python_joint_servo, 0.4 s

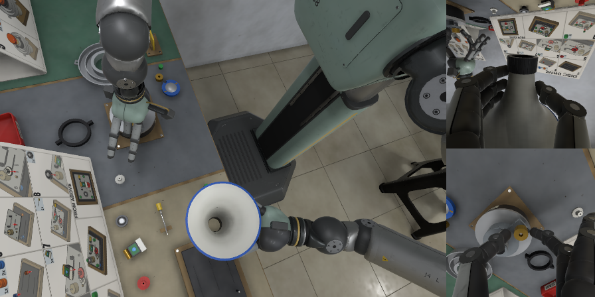R joints 96 11 -111 89 -70 6 114, 519 -22 88, 0 0 -100, 58 82 0, 28, tips 0 -24 145, 23 96 135, 0 22 146, -23 102 130. L joints 23 89 -96 132 55 4 -44, 427 281 175, 89 -44 -12, 45 89 3, 38, tips 0 29 145, 23 -25 146, 0 -26 146, -23 -33 146. Torso joints 752. Base. Camera 550 296 766, -30 -26 -92, -92 35 20
right.servo_j([1.679, 0.189, -1.939, 1.562, -1.224, 0.112, 1.986])
right.gripper.move(0.028)
right.move_thumb(0.000, -0.024, 0.145)
right.move_index(0.023, 0.096, 0.135)
right.move_middle(0.000, 0.022, 0.146)
right.move_ring(-0.023, 0.102, 0.130)
left.servo_j([0.403, 1.560, -1.679, 2.312, 0.961, 0.072, -0.769])
left.gripper.move(0.038)
left.move_thumb(0.000, 0.029, 0.145)
left.move_index(0.023, -0.025, 0.146)
left.move_middle(0.000, -0.026, 0.146)
left.move_ring(-0.023, -0.033, 0.146)
torso.move(0.752)
base.move(0.000, 0.000, 0.000)

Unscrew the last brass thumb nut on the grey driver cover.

right.servo_j([1.635, 0.206, -1.873, 1.558, -1.281, 0.061, 2.644])
right.gripper.move(0.017)
right.move_thumb(0.000, -0.017, 0.145)
right.move_index(0.023, 0.103, 0.129)
right.move_middle(0.000, 0.017, 0.146)
left.servo_j([0.403, 1.562, -1.679, 2.314, 0.961, 0.072, -0.769])
left.gripper.move(0.023)
left.move_thumb(0.000, 0.020, 0.142)
left.move_index(0.023, -0.021, 0.145)
left.move_middle(0.000, -0.018, 0.144)
left.move_ring(-0.023, -0.028, 0.146)
